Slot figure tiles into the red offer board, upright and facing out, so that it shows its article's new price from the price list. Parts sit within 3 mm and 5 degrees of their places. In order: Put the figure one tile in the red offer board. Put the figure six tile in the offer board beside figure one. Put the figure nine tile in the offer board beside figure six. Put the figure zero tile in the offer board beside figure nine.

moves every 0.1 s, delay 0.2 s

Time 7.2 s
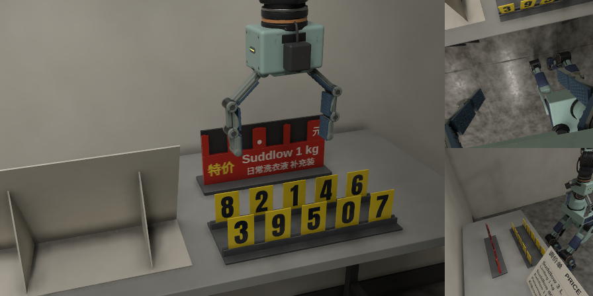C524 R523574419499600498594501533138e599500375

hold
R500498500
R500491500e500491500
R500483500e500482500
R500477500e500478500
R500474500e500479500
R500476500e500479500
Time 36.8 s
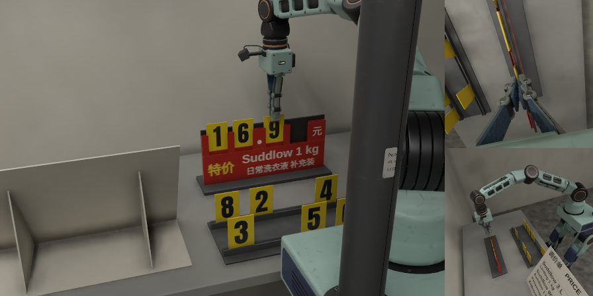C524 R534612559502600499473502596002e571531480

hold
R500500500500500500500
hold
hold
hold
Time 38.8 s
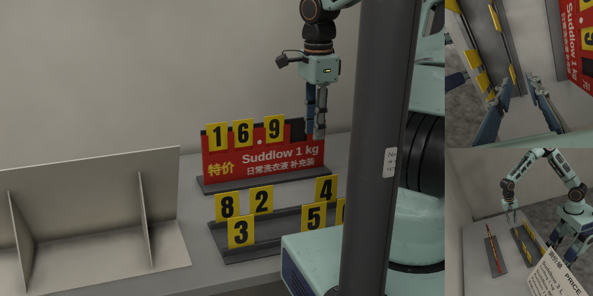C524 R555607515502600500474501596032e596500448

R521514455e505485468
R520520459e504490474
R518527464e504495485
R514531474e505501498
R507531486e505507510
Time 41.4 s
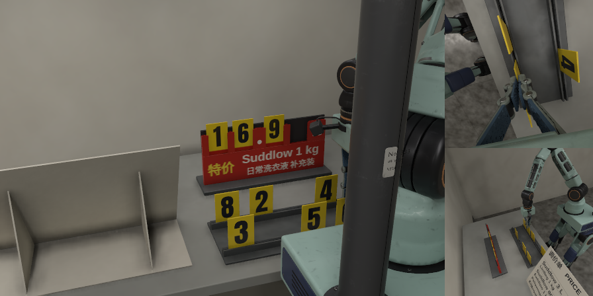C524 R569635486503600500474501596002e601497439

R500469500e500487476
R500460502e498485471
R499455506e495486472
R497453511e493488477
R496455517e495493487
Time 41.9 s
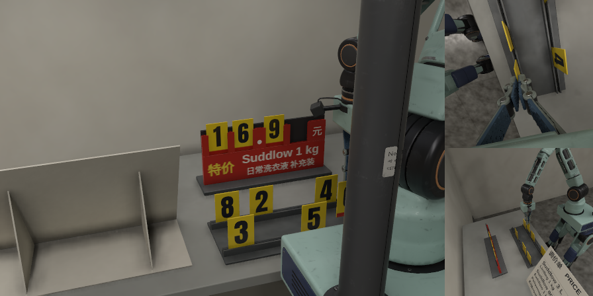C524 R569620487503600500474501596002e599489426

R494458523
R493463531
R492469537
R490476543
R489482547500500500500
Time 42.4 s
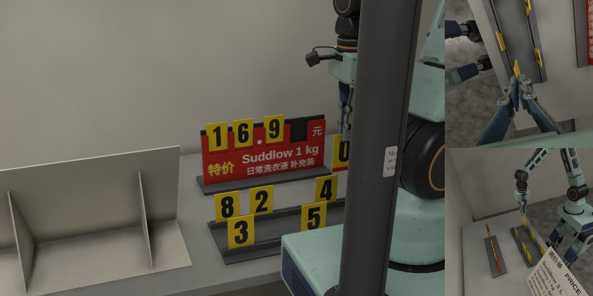C524 R567599497503600500474501596002e597487424

R488488550
R489494549
R489498549e495527543
R489500550501500500500
R489500550
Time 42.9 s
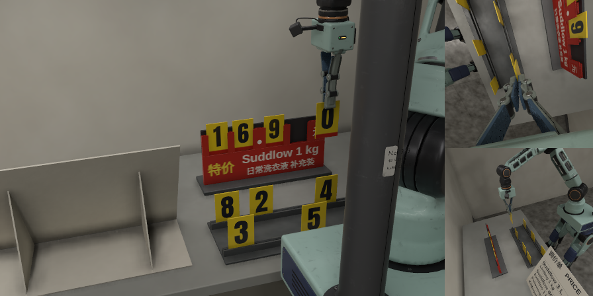C524 R561589522502600498473502596002e597497444

R488500550
R489500550
R490501549
R491503542
R492504532
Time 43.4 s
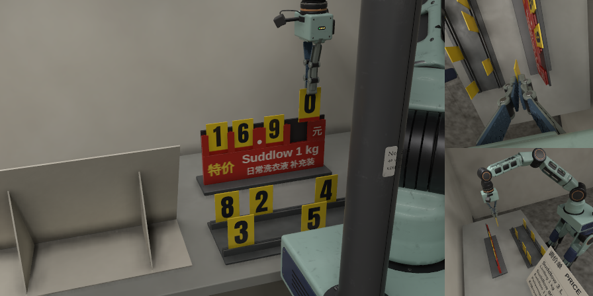C524 R555589549502600498473503596002e587515467

R495505520501500499500
R498506511
R499504504
hold
hold
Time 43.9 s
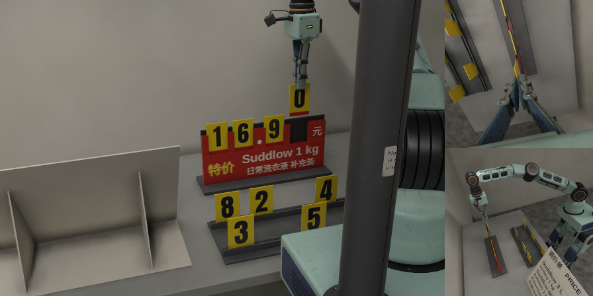C524 R552591563503600498474503596002e574529478

hold
R501502501500500501500
R501505501
R501510501
R500514501
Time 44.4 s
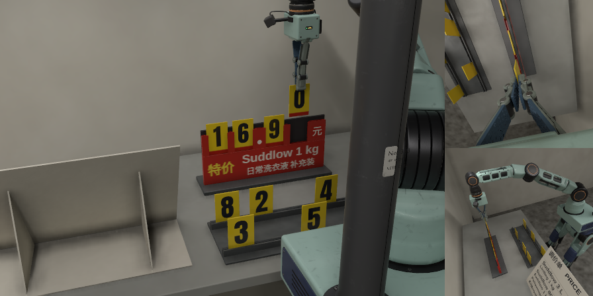C524 R552592564503600499473502596002e574529478

R500519501501500500500
R500523501
R499527500e509509502
R500529500e508511503
R500526500e506508503
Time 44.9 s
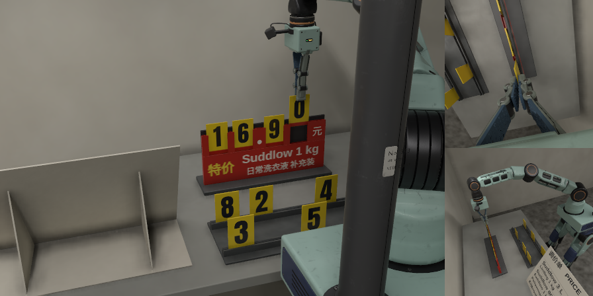C524 R552601564502600499473501596002e576531479

R500518500e503505502
R499509500e502502501
R500503500e501501501
Re500500501
hold
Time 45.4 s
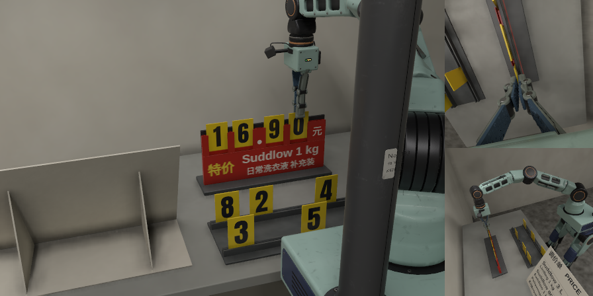C524 R552612564502600499473501596002e579535480

hold
R500501500500500500514
hold
hold
hold
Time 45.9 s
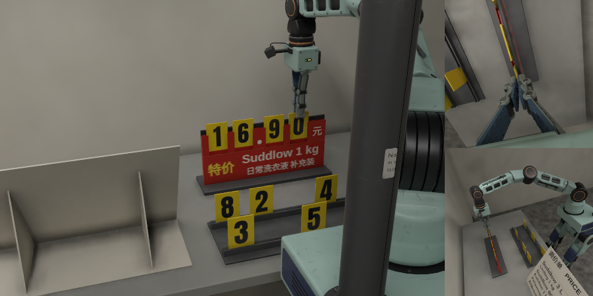C524 R552612564502600499473501596009e579534480

R500498500500500500534
R500490500
R500479500
R501469496
R502463489
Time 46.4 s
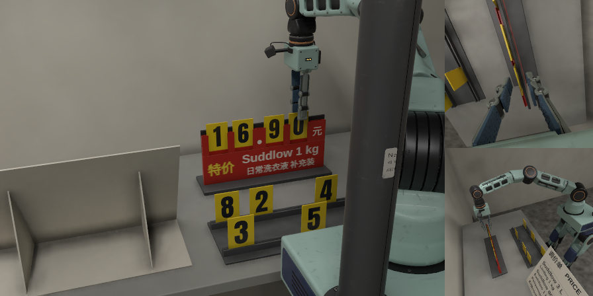C524 R552611564502600499474501596038e579534480

R507466475
R511474463
R512483459e531465469
R511491462
R508496470
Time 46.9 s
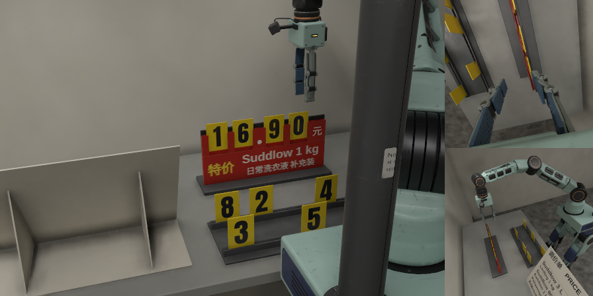C524 R554594555503600500473501596054e585519471

R505498478
R502499488
hold
hold
hold
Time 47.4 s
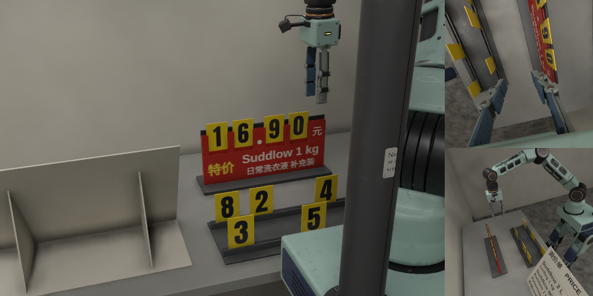C524 R558591540502600500473501596054e593508459

hold
hold
hold
hold
hold
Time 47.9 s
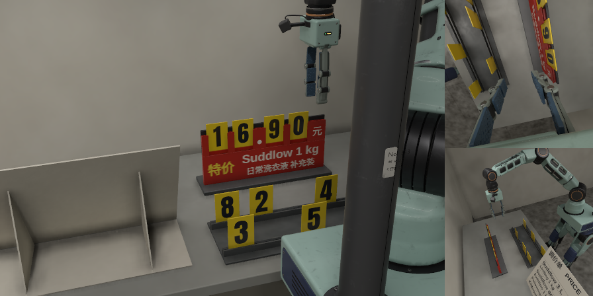C524 R558591540502600499473501596054e593509459

hold
hold
hold
hold
hold
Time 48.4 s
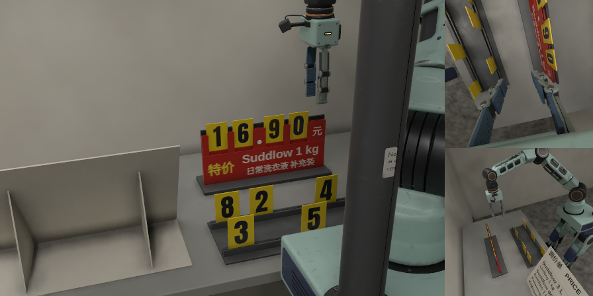C524 R558591540502600499473501596054e593509459

done
